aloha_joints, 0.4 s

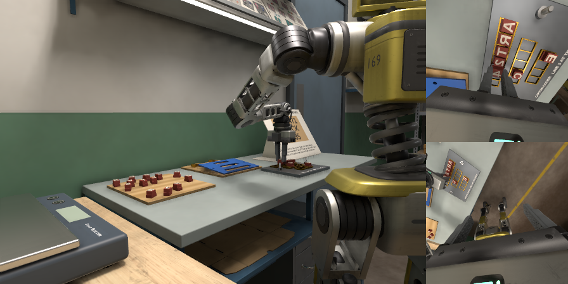R joints 107 35 -72 102 -69 113 -106, 382 -129 374, 0 0 -100, 0 -100 0, 110. L joints 56 24 -60 77 -123 95 -5, 510 146 45, 0 0 -100, -74 -67 0, 19. Torso joints 481. Base. Camera -623 392 227, 99 4 -9, 4 -100 -2
[0.982, 0.424, -1.054, 1.343, -2.148, 1.664, -0.083, 0.17, 1.868, 0.609, -1.265, 1.788, -1.203, 1.965, -1.848, 1.00, 0.481, 0.000, 0.000, 0.000]

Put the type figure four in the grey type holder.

[0.970, 0.421, -1.062, 1.326, -2.158, 1.640, -0.091, 0.09, 1.867, 0.608, -1.265, 1.787, -1.204, 1.965, -1.849, 1.00, 0.481, 0.000, 0.000, 0.000]
